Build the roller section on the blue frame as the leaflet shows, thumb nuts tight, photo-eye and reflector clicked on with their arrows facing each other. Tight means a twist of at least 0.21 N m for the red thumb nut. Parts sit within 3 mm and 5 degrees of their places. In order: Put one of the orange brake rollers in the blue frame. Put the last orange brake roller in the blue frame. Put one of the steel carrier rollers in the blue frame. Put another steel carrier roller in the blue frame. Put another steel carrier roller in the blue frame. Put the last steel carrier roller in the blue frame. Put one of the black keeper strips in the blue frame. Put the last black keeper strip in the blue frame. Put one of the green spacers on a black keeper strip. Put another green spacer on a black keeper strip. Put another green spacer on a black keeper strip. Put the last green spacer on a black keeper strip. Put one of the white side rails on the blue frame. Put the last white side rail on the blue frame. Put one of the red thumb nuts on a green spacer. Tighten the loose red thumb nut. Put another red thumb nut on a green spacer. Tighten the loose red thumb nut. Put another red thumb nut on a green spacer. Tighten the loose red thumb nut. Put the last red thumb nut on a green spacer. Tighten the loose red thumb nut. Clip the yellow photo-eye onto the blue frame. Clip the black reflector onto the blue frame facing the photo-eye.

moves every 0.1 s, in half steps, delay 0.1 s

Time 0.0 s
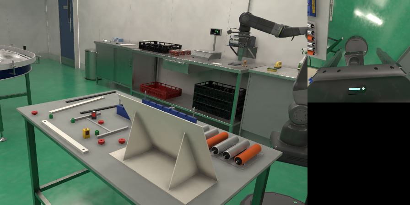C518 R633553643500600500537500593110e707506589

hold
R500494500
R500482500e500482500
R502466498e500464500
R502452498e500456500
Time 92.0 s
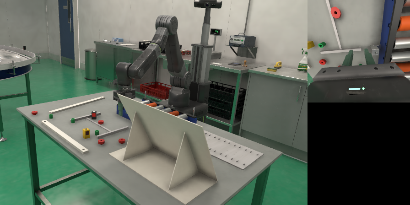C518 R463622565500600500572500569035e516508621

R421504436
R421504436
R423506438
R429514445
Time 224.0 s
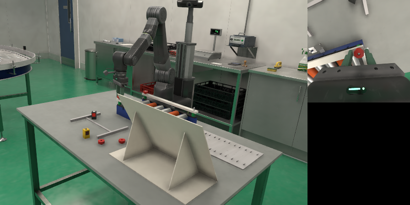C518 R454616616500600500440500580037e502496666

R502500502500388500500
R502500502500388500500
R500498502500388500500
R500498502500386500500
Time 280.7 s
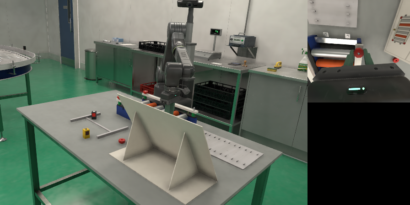C518 R522615546500600500432500427028e531516629

R500498504500612500500
R500498504500612500500
R500498504500612500500
R502498504500614500500
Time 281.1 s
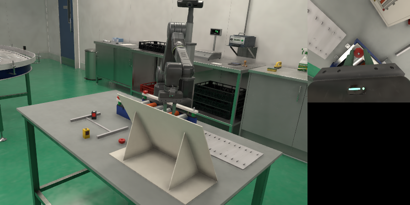C518 R522615546500600500400500503028e531516629

R502498504500614500500
R502498504500612500500
R502498504500612500500
R502498504500614500500
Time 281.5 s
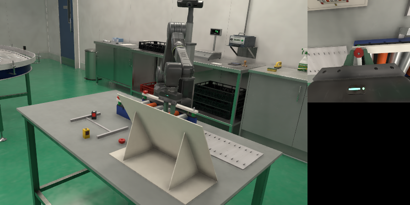C518 R522615546500600500437500577028e531516629

R502498504500614500500
R502498504500612500500
R502498502500612500500
R502498502500612500500
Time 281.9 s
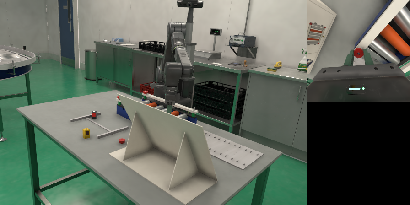C518 R522616546500600500517500599028e531516629

R502498502500612500500
R502498502500612500500
R502498502500606500500
R502498502500566500500
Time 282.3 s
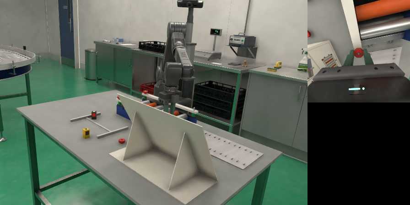C518 R522616546500600500585500553028e531516629

R502498502500522500500
hold
R502498502500500500500
hold
R502498502500500500515
R502498502500498500509
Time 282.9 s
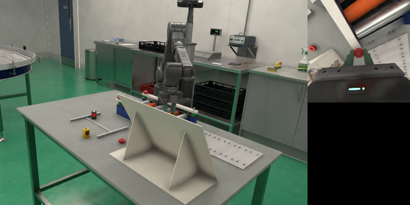C518 R522616546500600500594500534028e531516629

hold
hold
hold
hold
R498496502500492500500
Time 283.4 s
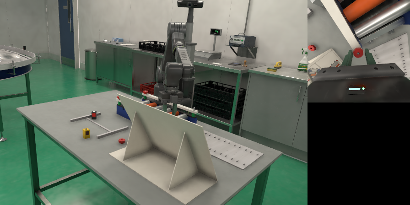C518 R522616546500600500594500535037e531516629

R500496502500452500500
R500498502500410500500
R500498504500392500500
R500498504500388500500
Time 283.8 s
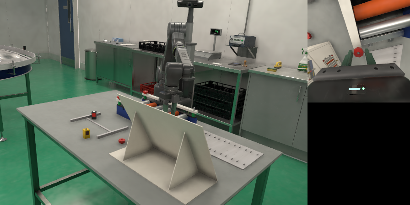C518 R522615546500600500576500566037e531516629

R500498502500386500500
R500498502500386500500
R500498502500388500500
R500498502500388500500
